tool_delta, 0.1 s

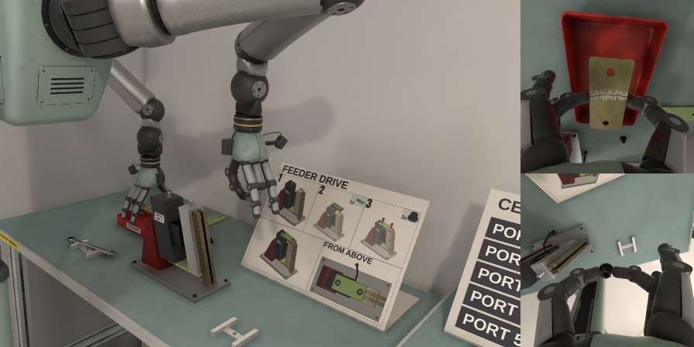R -15 334 955, 0 100 0, 58 0 -81, 14, tips 0 -18 130, 23 79 145, 0 14 131, -23 78 145. L -307 542 1372, 0 100 0, 66 0 76, 45, tips 0 33 129, 23 -80 144, 0 -30 132, -23 -80 144. Base. Camera 598, 2 28 96, 100 -6 0

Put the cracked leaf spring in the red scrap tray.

R500500500500500500486t500506497i500501500m500489494r500500500 L500499503500500500485t500496499i500499500m500507498r500500500
